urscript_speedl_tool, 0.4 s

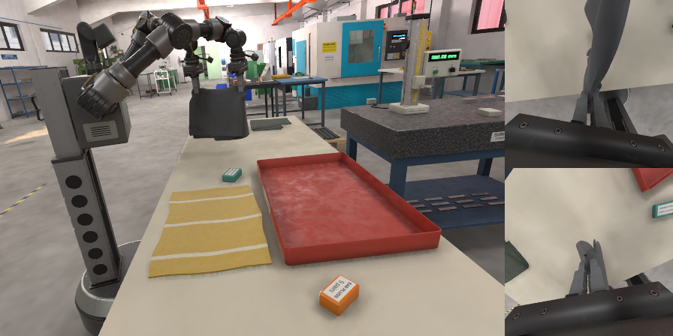R -58 135 1386, 3 100 9, -30 10 -95, 7. L -271 136 1454, 2 100 9, -30 9 -95, 7. Base. Camera 444, -2 35 94, 100 7 0

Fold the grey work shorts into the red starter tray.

speedl(in_tool([-0.009, 0.038, -0.013, 0.15, 0.09, 0.61]), a=5) # right
rq_move(245) # right
speedl(in_tool([0.008, -0.092, 0.002, 0.19, 0.08, 0.60]), a=5) # left
rq_move(244) # left
set_base([0.000, 0.000, 0.000])
